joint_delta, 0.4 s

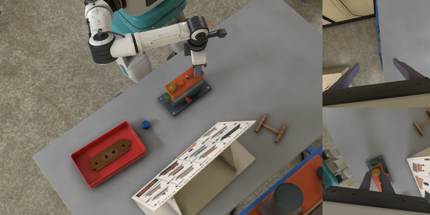R joints 121 30 -103 97 -64 90 9, 439 -117 1043, 0 0 -100, 82 -57 0, 27. L joints -35 134 26 72 129 -86 4, 493 453 1059, 0 0 -100, 0 -100 0, 128. Torso joints 330. Base. Camera 1082 -727 2562, -36 24 -90, 65 76 -6

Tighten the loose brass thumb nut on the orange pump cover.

R548490433506538456948474 L500499500502499501501500 T501 B500500500
